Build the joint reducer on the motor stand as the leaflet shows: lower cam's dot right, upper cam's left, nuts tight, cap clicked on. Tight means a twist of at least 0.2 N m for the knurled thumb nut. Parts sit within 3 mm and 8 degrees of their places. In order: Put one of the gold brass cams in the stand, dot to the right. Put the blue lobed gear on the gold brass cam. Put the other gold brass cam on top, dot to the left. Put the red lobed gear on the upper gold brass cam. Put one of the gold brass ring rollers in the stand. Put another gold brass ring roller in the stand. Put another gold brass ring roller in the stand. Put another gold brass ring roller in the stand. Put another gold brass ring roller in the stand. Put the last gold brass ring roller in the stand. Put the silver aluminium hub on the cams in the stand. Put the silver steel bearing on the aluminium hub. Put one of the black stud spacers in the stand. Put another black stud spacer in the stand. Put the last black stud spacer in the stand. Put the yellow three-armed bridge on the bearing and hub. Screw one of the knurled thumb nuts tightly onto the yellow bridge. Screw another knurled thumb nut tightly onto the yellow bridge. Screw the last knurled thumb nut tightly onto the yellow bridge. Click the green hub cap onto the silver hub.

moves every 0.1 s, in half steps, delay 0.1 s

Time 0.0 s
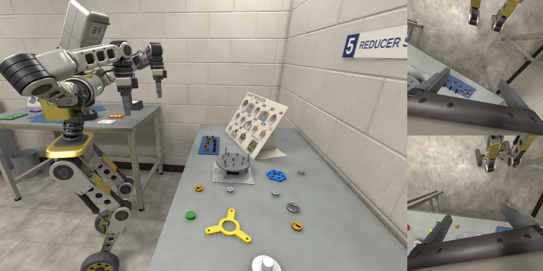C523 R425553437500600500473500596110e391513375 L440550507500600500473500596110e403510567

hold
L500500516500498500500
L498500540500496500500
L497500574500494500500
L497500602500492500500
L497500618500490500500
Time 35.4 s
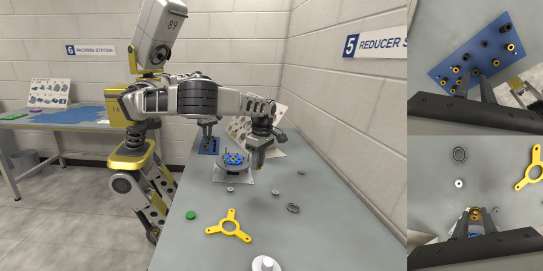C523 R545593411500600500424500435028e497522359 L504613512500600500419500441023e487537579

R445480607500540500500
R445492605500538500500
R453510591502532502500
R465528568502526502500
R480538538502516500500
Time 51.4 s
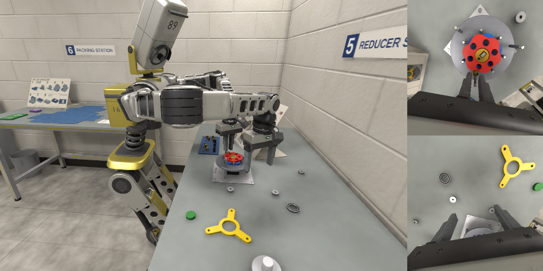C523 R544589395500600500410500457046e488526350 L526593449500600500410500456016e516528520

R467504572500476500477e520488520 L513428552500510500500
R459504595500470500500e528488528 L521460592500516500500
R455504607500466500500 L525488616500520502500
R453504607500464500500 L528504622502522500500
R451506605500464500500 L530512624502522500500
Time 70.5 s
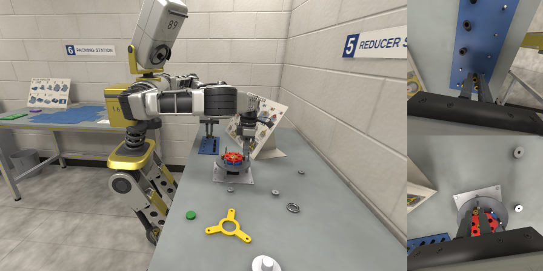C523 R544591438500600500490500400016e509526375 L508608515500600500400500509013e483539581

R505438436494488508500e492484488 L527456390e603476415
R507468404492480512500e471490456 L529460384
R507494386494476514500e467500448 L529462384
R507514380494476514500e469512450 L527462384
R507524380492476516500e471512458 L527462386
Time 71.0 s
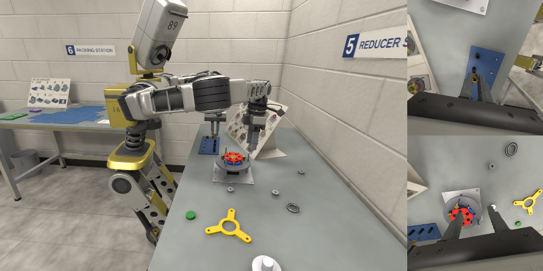C523 R545584416491599494506495400056e501524364 L515598487500600501400500509013e508533555

R507530382492476516500e476514466 L529466384
R509532384494476516500 L529468384
R507538384494478516500 L529474382
R507538384494478516500 L529484382
R507538386494476516500 L529492382
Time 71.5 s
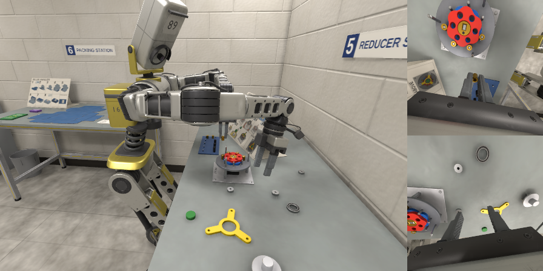C523 R547593381477596485530492405056e496530357 L524589452499600501400499509013e517531523

R509536386496476516500 L529496380
R507538384496478516500 L529506390
R507538386498478516500 L525522408
R509536390498478518500 L517536440
R509534392498478518500 L510542474
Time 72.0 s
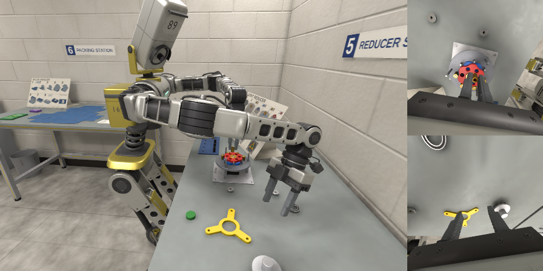C523 R549603353467592478549497413056e498537358 L529592426499600501400499509013e513534495

R507532416498482512500 L504534496
R505532450498488506500
R504526478
R504514494498498500500
L502500500
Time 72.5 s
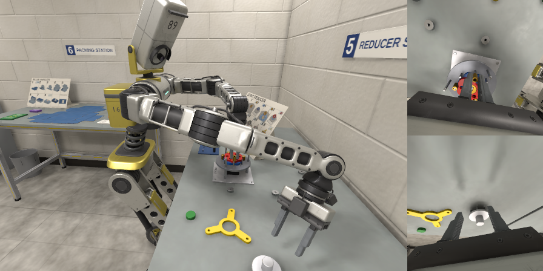C523 R550611336462588473558500419056e503543364 L530597425500600500400500509013e513536495

hold
hold
hold
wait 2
L498506500
L496512500
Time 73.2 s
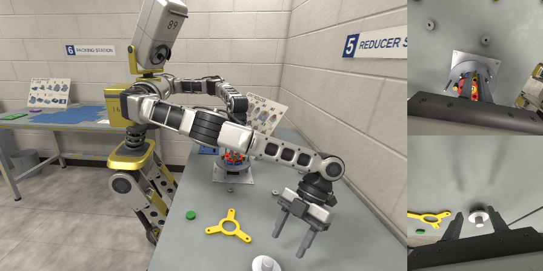C523 R551611337462588473558500419056e503543364 L530598425500600500400500509013e513537494

L496514500
L498512500
L500514500
L500518500
L500520500
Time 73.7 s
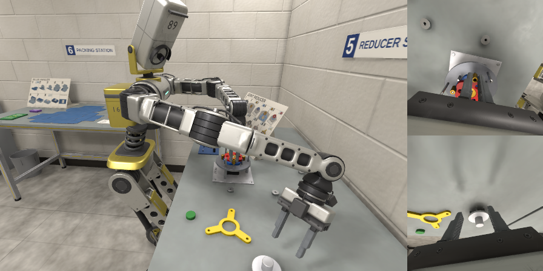C523 R551611337462588473558500419056e503543364 L530602425500600500400500509013e513539494

L500518500
L500510500
L500504500
hold
hold
L500504500500500500514
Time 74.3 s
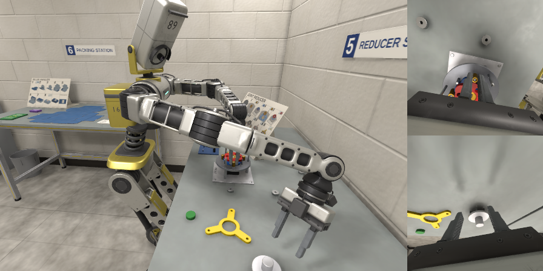C523 R550611337462588473558500419056e503543364 L530604425500600500400500509014e513540494

L500504500500500500503
L500488500
L500458500
L496440520500504500500
L487438554500512500500
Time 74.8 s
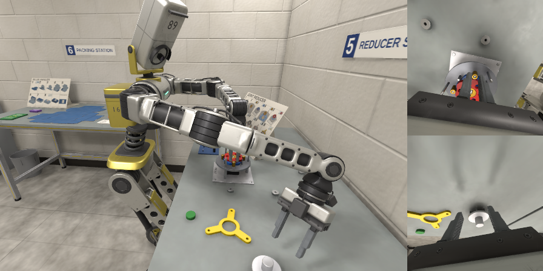C523 R551611337462588473558500419056e503543364 L529597426500600500401500511016e514536496

L479456588500520500507
L473484612500526500500
L472506622500528502500
L470514626502530502500
L470518626502530502500
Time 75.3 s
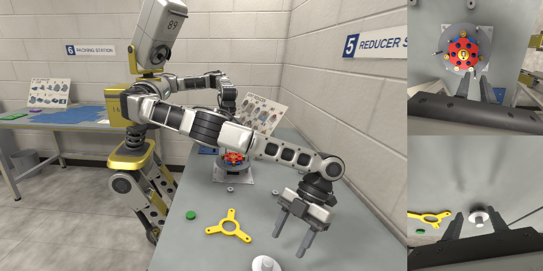C523 R551611337462588473558500419056e503543364 L522592455501600500406501533023e516532527

L470524626502530502500
L470528624500528502500
L470530624500528502500e449510621
L470532624502530502500e437508617
L468532624502530500500e423512613
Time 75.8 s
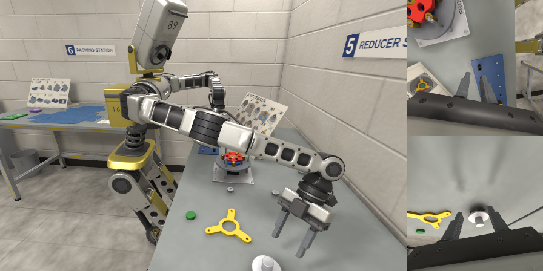C523 R551611337462588473558500419056e503544364 L514599489500600499418500557023e505535560

L470532624502528500500e411512605
L470532622502528502500
L469532620502528502500
L471530618500528500500
L477530596500522500500
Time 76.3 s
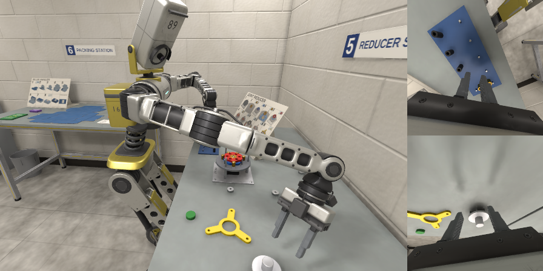C523 R551611337462588473558500419056e503543364 L506608522500600499436501577023e475539586

L485532560502514500500
L494526528
L498514510502502500500
hold
hold
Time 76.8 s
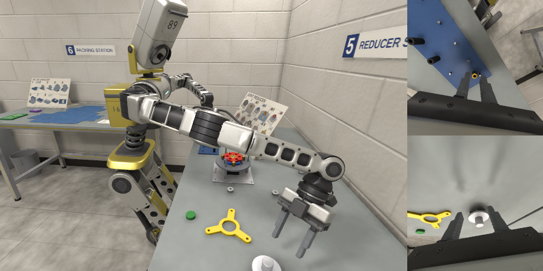C523 R551611337462588473558500419056e503543364 L503613530500600500441500581023e466541590

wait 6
L502500500
hold
hold
hold
L500510500
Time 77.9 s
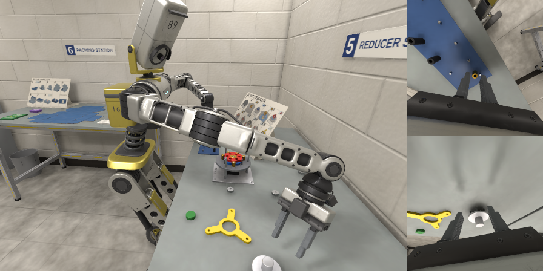C523 R551611337462588473558500419056e503543364 L504613530500600500441500581023e466541590

L502520500500500502500
L502524500
L502520500
L500512500
hold
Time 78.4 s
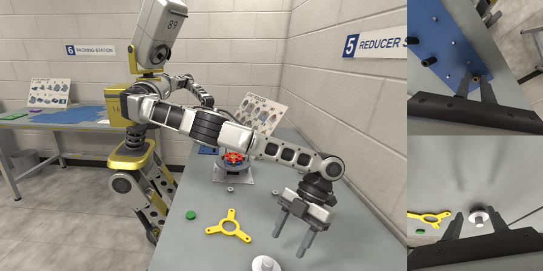C523 R551611337462588473558500419056e503543364 L504618530499600500441499581023e468542589

hold
L500500500500500500484
hold
hold
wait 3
L500474496
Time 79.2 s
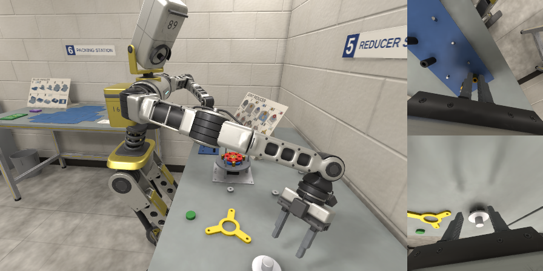C523 R551611337462588473558500419056e503543364 L504618530499600500441499581013e468542589

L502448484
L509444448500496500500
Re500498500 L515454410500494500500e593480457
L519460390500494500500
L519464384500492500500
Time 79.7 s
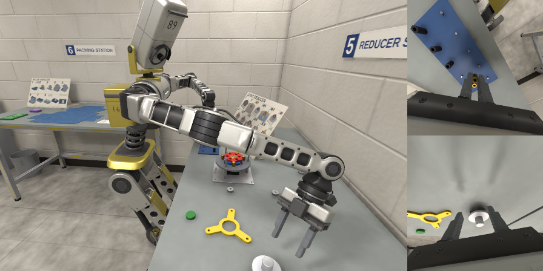C523 R551611337462588473558500419056e503543364 L507605513500600501439499579013e485538580

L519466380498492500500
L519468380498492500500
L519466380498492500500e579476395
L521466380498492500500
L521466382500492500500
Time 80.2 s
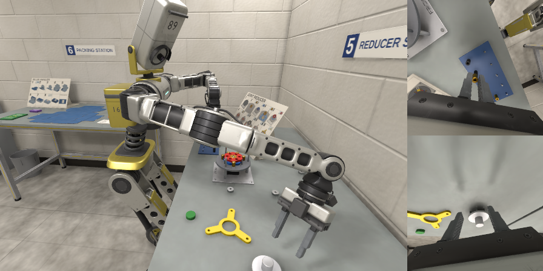C523 R551611337462588473558500419056e503543364 L512597484499600500433499574013e509533552

L519468382500492500500
L519472380498492498500
L518478378498494498500
L520486378498494498500
L521494382498492498500
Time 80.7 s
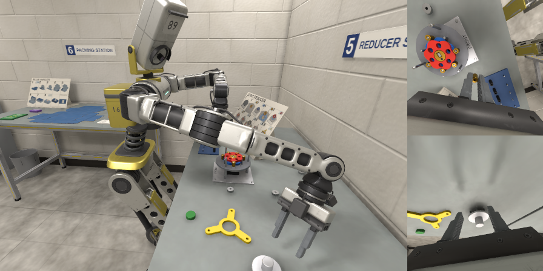C523 R551611337462588473558500419056e503543364 L517589451499600501428499569013e517530519

L519510396498492500500
L515528418
L509538454500498498500
L506540486
L504526500
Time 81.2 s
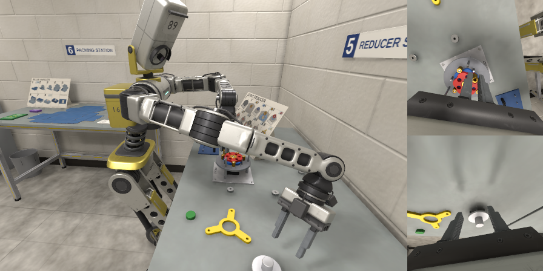C523 R551611337462588473558500419056e503543364 L521596430500600501424499565013e515535501

hold
hold
L500500502
hold
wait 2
L500508502
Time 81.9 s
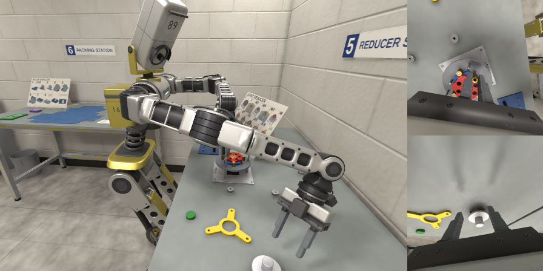C523 R551611337462588473558500419056e503543364 L521597430500600500425500566013e515535501

L500514504498500500500
L500514502
L500510500
L500516500
L500522502
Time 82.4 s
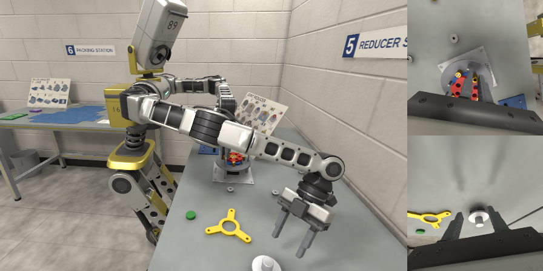C523 R551611337462588473558500419056e503543364 L521601430500600499425500566013e515537502

L500522502
L500520502
hold
L500504502
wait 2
L500504502502500500514
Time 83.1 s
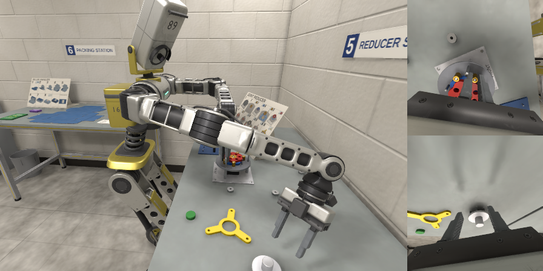C523 R551611337462588473558500419056e503543364 L521604430500600499425501566013e515539502

L500504502502500500503
L500492502
L500464500
L500442516
L499434544500498500500
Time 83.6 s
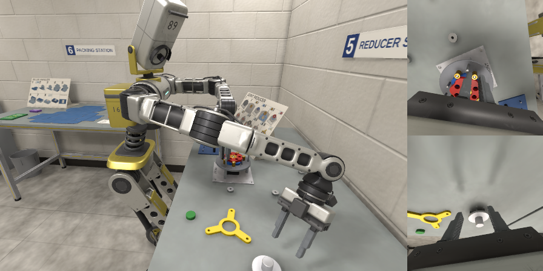C523 R551611337462588473558500419056e503543364 L521598432500600500425500566016e516535503

L493450576500496500507
L491482602
L491506616500496502500
L491518620500496502500e491500618
L489522620500496502500e481504614
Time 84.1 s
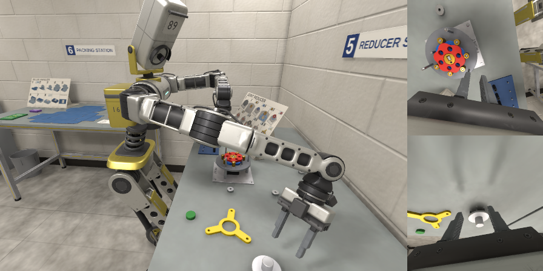C523 R551611337462588473558500419056e503543364 L519593458500600499422501563023e516531531

L489526620502496500500e471508612
L489530620502496500500e459510615
L491530620
L491530618500496502500
L489530618
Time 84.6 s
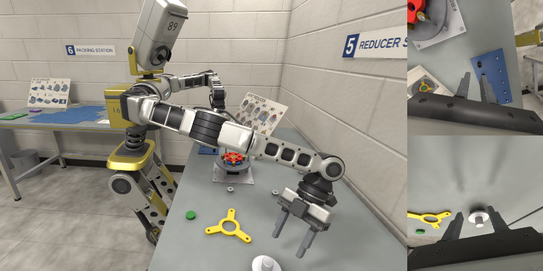C523 R551611337462588473558500419056e503543364 L516601494500600499420501560023e503535562

L489530618502496502500
L491530616502496500500e411508587
L491530614502496500500
L491528612502496500500
L493530590
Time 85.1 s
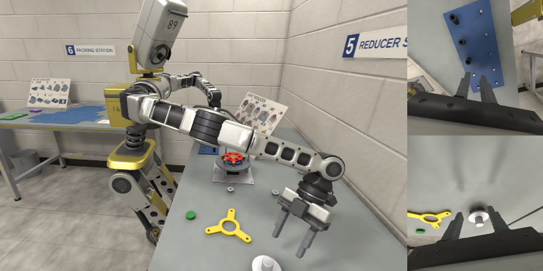C523 R550611337462588473558500419056e503543364 L513609525500600500418500557023e478538584

L495530554500498500500
L498524524
L500512508
hold
hold
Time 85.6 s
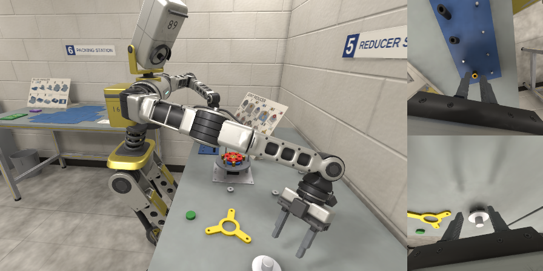C523 R551611337462588473558500419056e503543364 L512613530500600499418500557023e472540587

hold
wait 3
L502510500
L502520500
L500522500502500500500
L500518500
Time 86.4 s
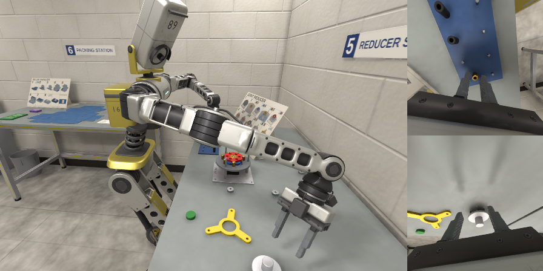C523 R551611337462588473558500419056e503543364 L513617530500600500418500557023e473541587

L500512500
L500504500
hold
L500498500500500500483
L500500500
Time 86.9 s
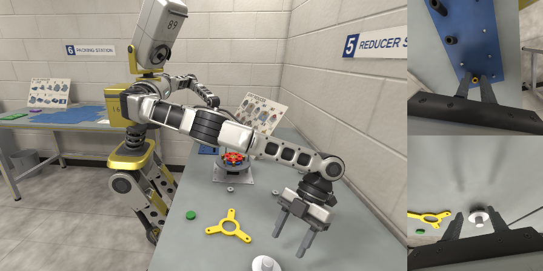C523 R551611337462588473558500419056e503543364 L512618530500600500418500557013e474542587

hold
hold
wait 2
L502474494500498500500
L504448484500494500500
L513442448500484500500
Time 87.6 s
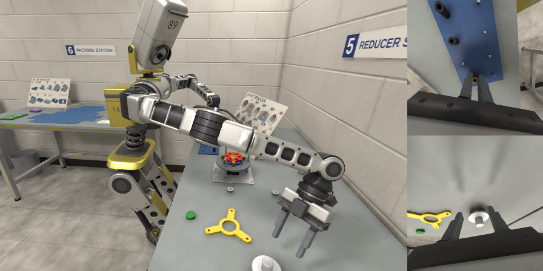C523 R551611337462588473558500419056e503543364 L513613529500600500416500555013e474540587

Re500500500 L525450408500472500500e585478451
L531458386500466500500e605478429
L533462382500462500500e601480417
L531464382498462500500e591482407
L531464380498462500500
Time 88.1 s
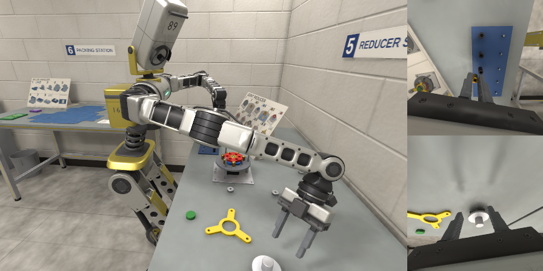C523 R551611337462588473558500419056e503543364 L521601500500600501404500526013e499535567

L531466380498462500500
L531466382500462498500
L533466382500462498500
L533468380498462500500
L532476378498462500500
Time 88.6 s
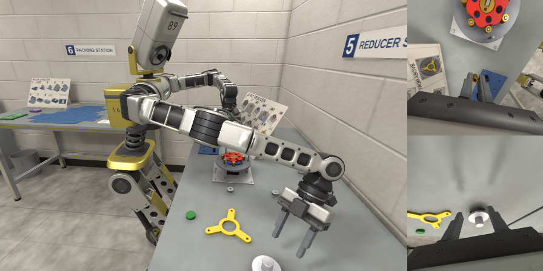C523 R551611337462588473558500419056e503543364 L529592467499600501400499490013e515531537

L532484376500462498500
L532490376500460498500
L533496380498462498500
L529512394498466498500
L525526416500472498500
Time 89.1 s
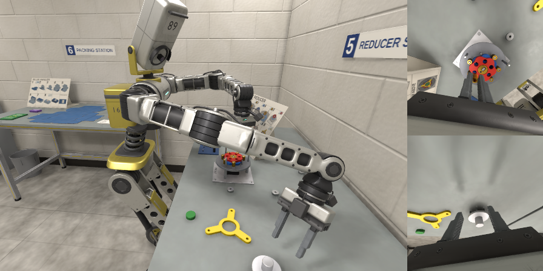C523 R551611337462588473558500419056e503543364 L538590434499600500410499456013e515532502

L515538452500484498500
L508542484
L504528502498500498500
hold
L502500502
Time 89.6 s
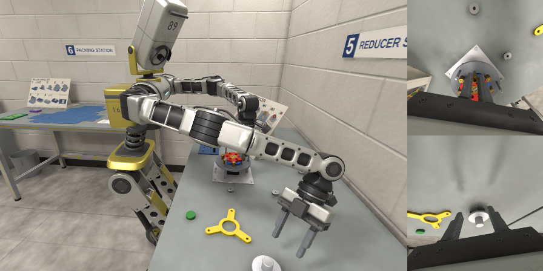C523 R551611337462588473558500419056e503543364 L539597428500600500413500450013e513536495

hold
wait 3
R486504488508500490500 L500508500
R472506478516500478500 L500514498
R462506470522500470500 L500514498
R460508472524500468500 L500512500
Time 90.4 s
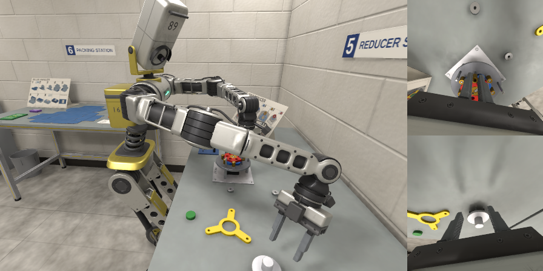C523 R547612334472594479558500419056e491540350 L540599428500600500413500450013e513538494

R458508473526502466500 L500514502
R462508472524500468500 L502522500500500498500
R472512478518500476500 L502520500
R482516488512500486460 L502518500
R492514496506500494460 L502512500
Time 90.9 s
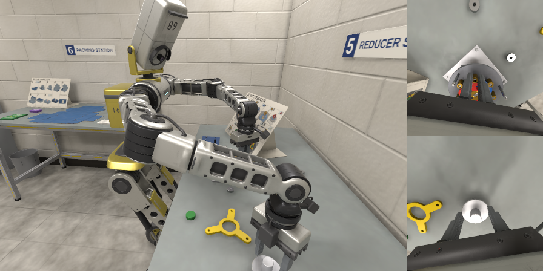C523 R537614327498600499558500419056e469540338 L540603428500600500413500450013e513540494

R498506498502500498460
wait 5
R500504500
hold
hold
L502504500500500500514
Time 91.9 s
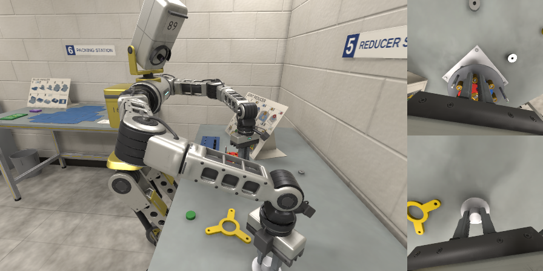C523 R536615327500600500558500419024e468540338 L540604428500600500413500450013e513540494

L502504500500500500503
R500492504 L500488500
R500474514 L500462498
R498458540500496500500 L494442514500498500500
R497456578500494500500 L483432542500496500500
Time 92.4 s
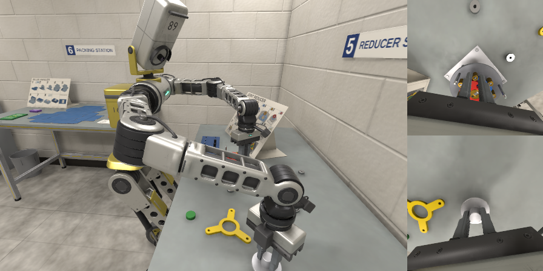C523 R536611331500600500559500419024e466539337 L539597429500600500414500450016e514536496

R495460604500492500500 L473450574500492500507
R495462612500490500500e500484500 L463482598500488500500e515470614
R495464612500490500500 L457504613500488502500
R495464616502490500500 L455512617500488502500
R495462616502490502500 L457520615500486502500
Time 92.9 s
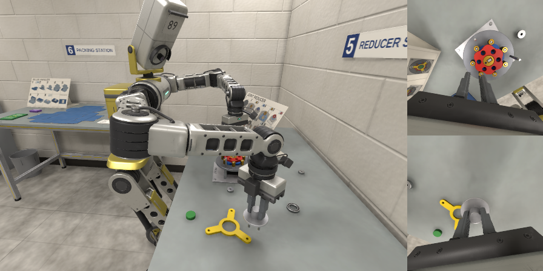C523 R535600361500600500566500425024e467536337 L530592455501600500419501442023e516529526

R495462614500490502500 L457530613502486502500
R495462614500490500500 L457538613502488502500
R495462612502490500500e550478525 L457544611500488502500
R495464612502490500500e554470531 L459546607500488502500
R495466614500490500500 L461546600500488500500
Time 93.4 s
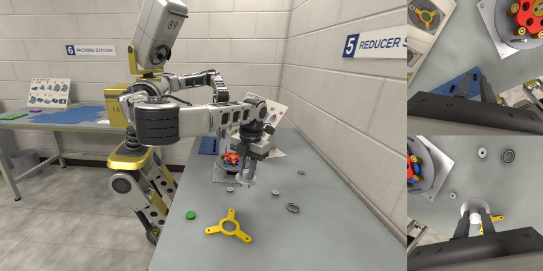C523 R533589395500600500573500432024e480531344 L517603487501600500427500431023e508533555

R495470616500490500500 L469544580502490500500
R495476616500490500500 L481540548
R495484616502490500500 L492528522
R495492618502490500500 L498512508
R495504608502492500500e561488575 L500502502
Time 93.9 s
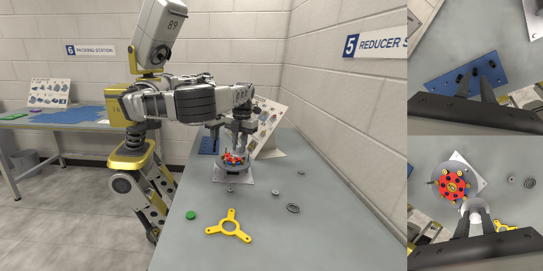C523 R532585424500600500579500439024e498526360 L514611497500600500430501429023e501538566

R497522588500492500500e547496561
R499534556
R500538524
R500530504502500500500
hold
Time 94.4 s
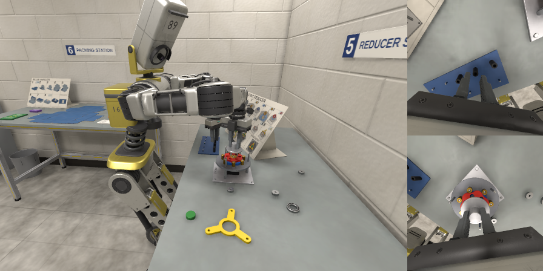C523 R531593437499600500581500442024e506527370 L514611497500600500430501429023e501538565

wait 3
R500500500
hold
hold
R500506500
R498512500
R498512500
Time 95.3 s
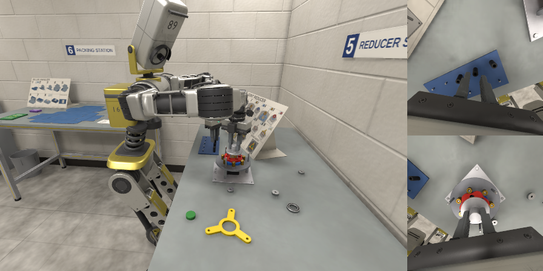C523 R531595437499600500581501442024e506528370 L514611497500600500430501429023e501538565

R500510500
R500514500
R500518498
R500518500
R500518500500498498500
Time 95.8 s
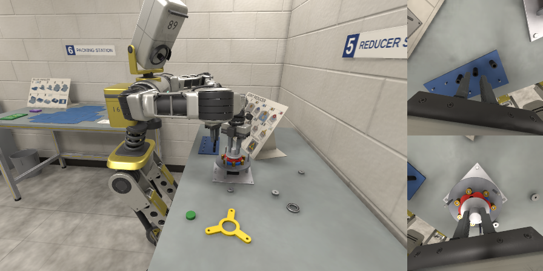C523 R531598437499600500581501442024e507530370 L514611497500600500430501429023e501538565

hold
R498504500500500500500
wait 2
R500504500500500500515
R500504500500500500509
hold
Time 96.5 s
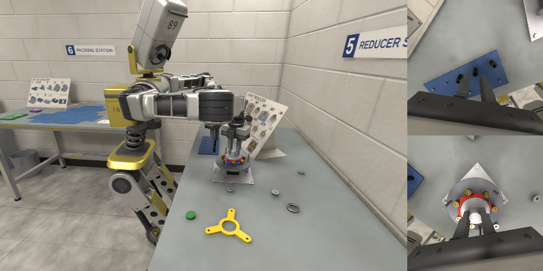C523 R531600437500600500582500442035e507531370 L514611497501600500430501429023e501538565

hold
R500484500
R500458500
R510438488500500500523
R526428466
